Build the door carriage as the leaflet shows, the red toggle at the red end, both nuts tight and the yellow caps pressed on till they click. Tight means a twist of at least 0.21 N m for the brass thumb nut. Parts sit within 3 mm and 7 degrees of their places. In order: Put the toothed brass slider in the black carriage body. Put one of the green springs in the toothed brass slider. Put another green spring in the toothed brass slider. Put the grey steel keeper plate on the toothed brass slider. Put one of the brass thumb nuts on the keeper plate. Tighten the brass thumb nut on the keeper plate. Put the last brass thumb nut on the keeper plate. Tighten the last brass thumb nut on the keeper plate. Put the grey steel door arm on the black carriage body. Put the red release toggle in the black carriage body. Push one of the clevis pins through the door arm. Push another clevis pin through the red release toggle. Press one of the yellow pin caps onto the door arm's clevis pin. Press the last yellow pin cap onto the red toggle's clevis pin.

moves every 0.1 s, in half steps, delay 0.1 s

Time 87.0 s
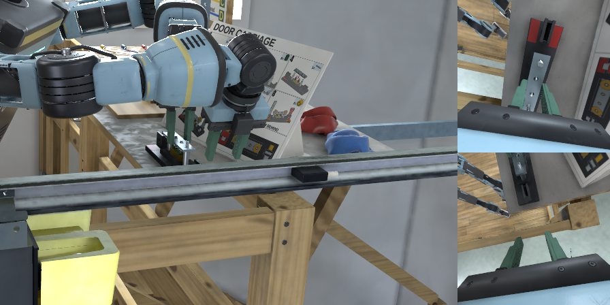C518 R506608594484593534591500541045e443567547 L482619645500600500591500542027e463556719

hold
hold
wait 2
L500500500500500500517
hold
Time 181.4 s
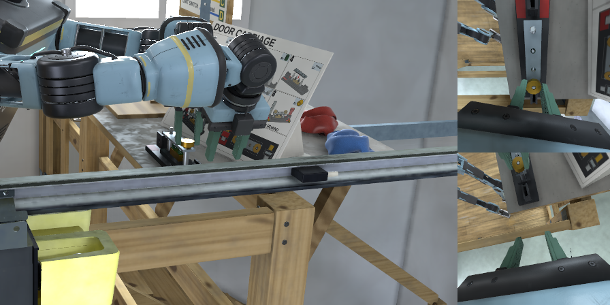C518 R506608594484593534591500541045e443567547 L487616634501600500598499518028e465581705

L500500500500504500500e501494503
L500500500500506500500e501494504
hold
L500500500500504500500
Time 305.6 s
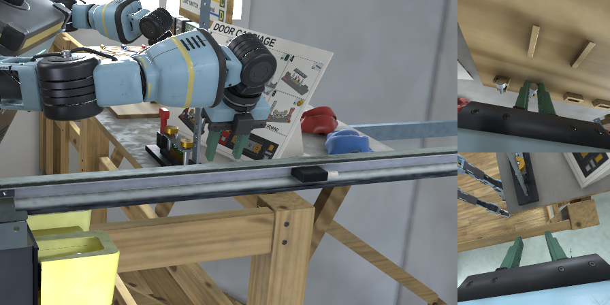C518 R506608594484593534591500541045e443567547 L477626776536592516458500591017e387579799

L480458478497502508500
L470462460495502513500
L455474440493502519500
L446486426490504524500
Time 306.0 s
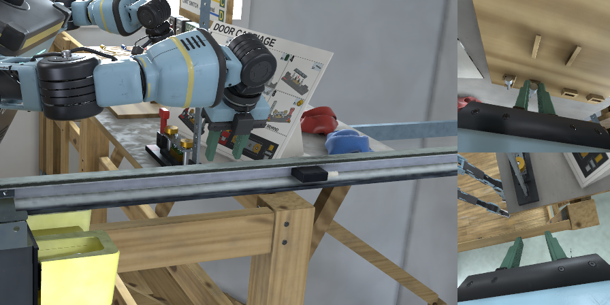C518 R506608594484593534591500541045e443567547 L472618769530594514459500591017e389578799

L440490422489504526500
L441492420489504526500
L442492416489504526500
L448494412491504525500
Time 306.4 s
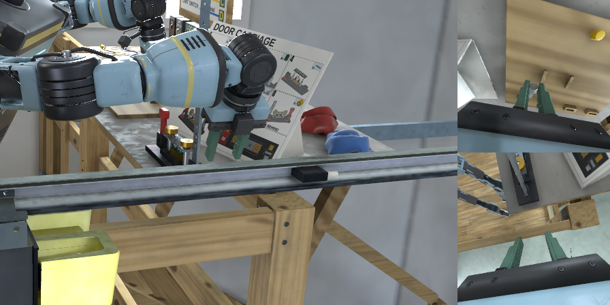C518 R506608594484593534591500541045e443567547 L459615753513599506462500592017e395577798

L464496409494504517500
L483498405497504509500
L494500402496502505500e586480473
L496504401497502503500e591474464
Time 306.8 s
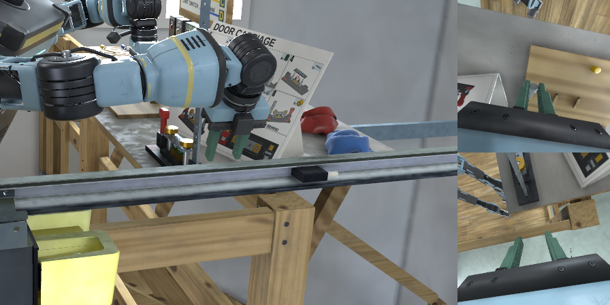C518 R506608594484593534591500541045e443567547 L453615733503600502465499594017e411574794

L496504403497504501500
L494502402499504502500
L496500403
L500504404497502501500
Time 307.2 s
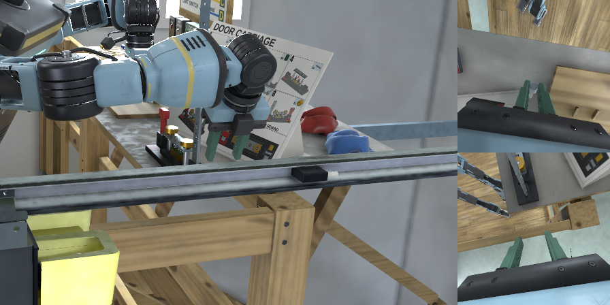C518 R506608594484593534591500541045e443567547 L452615714502600501466499594017e426570786

L501504405498502499500e581480427
L501502405502502494500e579472415
L501504407504500489500
L501508407504496482500
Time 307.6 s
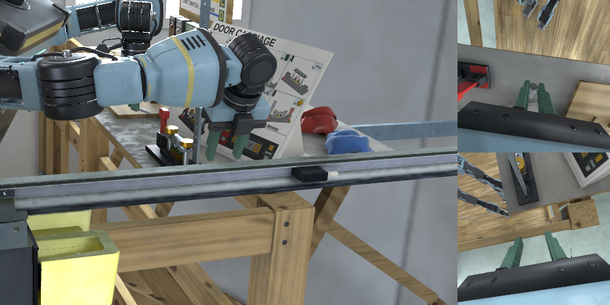C518 R506608594484593534591500541045e443567547 L452616694502600502467499595017e444566770

L501512407505496480500
L503510406507496481500
L508508405507496481500
L512506405504496482500e531480382
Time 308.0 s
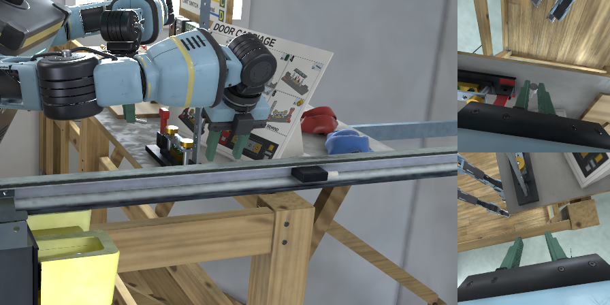C518 R506608594484593534591500541045e443567547 L453618674515599507465499594017e458562746

L522506408503496484500e519484390
L533506412504496489500e512492400
L539510414503498491500e507502407
L539508414503498491500e501502411
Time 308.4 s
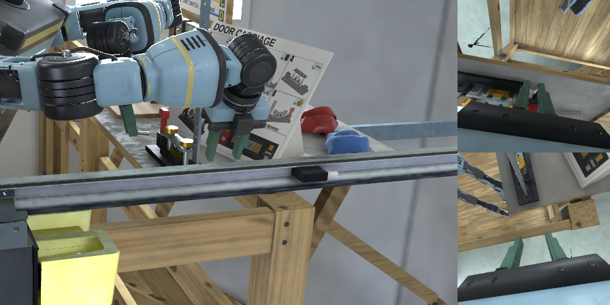C518 R506608594484593534591500541045e443567547 L457619654526596512461499592017e463559722

L541506415503498491500e497502412
L541506415503498491500e492504414
L544510418501498490500e489506418
L545516420501498492500
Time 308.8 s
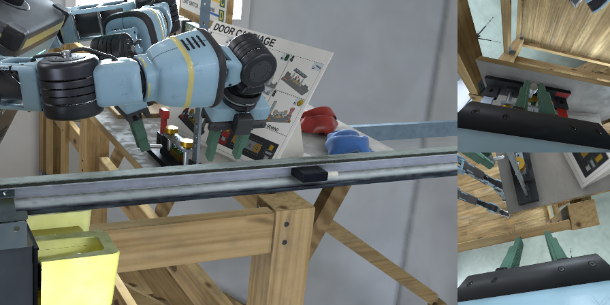C518 R506608594484593534591500541045e443568547 L467621633532593516459499591017e462560698

L543518430
L541518444501500498500
L535516459
L526512473
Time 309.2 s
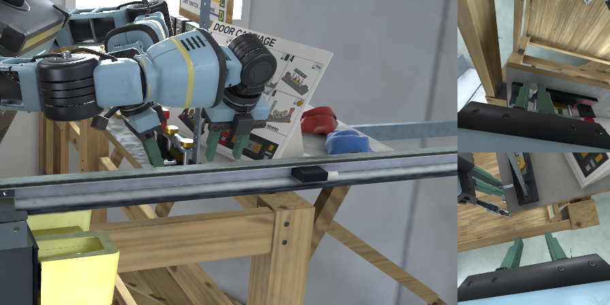C518 R506608594484593534591500541045e443568547 L476625619535592517458499591017e459564685

L514506486
hold
hold
hold
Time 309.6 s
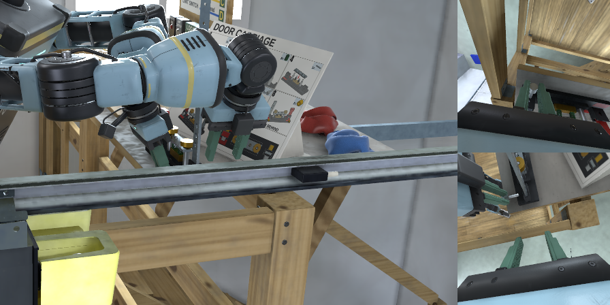C518 R506608594484593534591500541045e443568547 L478626616535592516458500591017e459565684

hold
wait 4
L506498502
L512496502
L515496501
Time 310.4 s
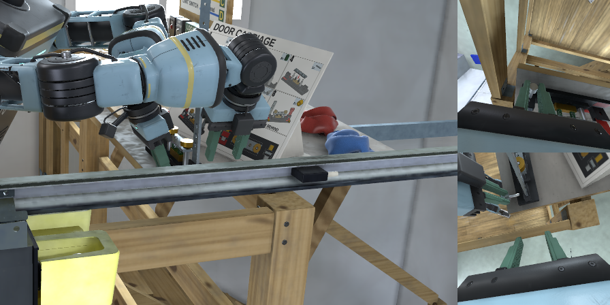C518 R506608594484593534591500541045e443568546 L479626616535592516459500591017e459565684

L512498502
L510500501
L508500503
hold
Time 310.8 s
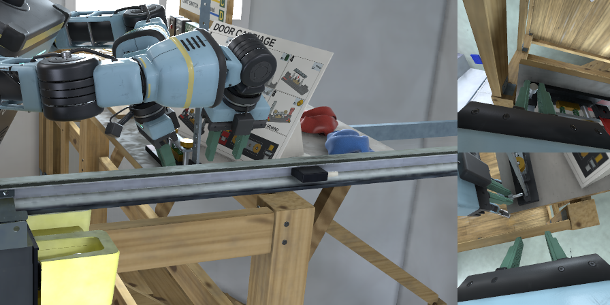C518 R506608594484593534591500541045e443568546 L482626617535592516458500591017e459565685

hold
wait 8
L502500501
L504500501
L504500501
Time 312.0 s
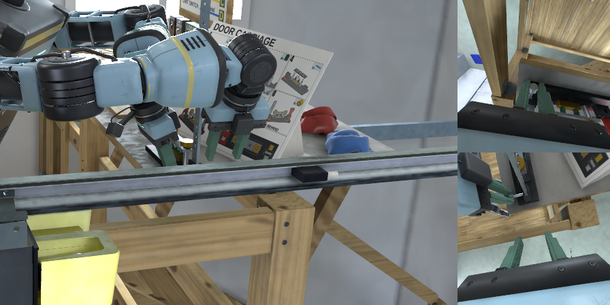C518 R506608594484593534591500541045e443568546 L482626617535592516459500591017e459565685

L504500501
L504500501
L506500502
L504500501
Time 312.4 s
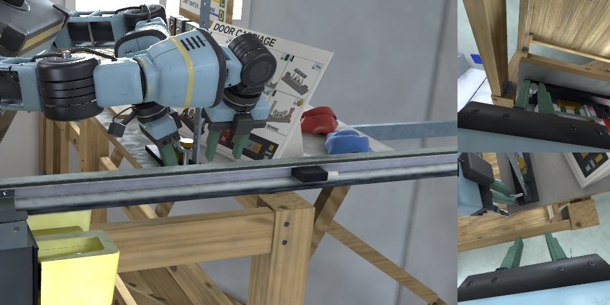C518 R506608594484593534591500541045e443568546 L483626617535592516458500591017e459566685

L504500501
L504500501
L504500501
L504498501
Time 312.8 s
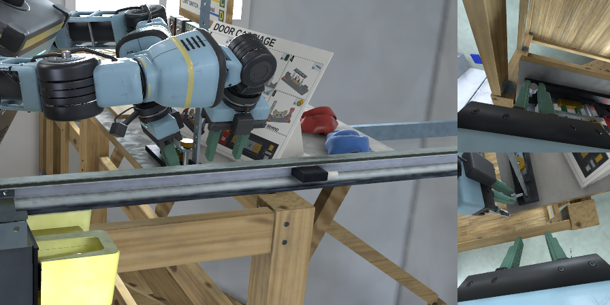C518 R506608594484593534591500541045e443568546 L483626618535592516458500591017e459566685

L506498502
L506500502
L506500502
L504500501
